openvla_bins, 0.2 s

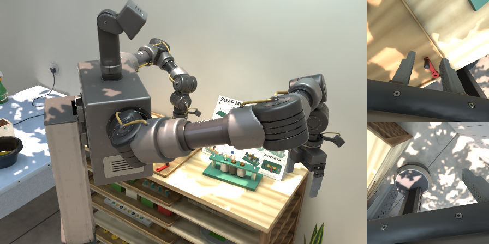R 344 170 1079, -2 88 47, 30 46 -84, 110. L -14 89 1720, -1 88 48, 12 47 -87, 43. Base. Camera 1029, 2 -88 -47

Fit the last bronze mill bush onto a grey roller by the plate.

128 128 128 128 128 128 255 92 125 141 128 111 119 87 128 128 128
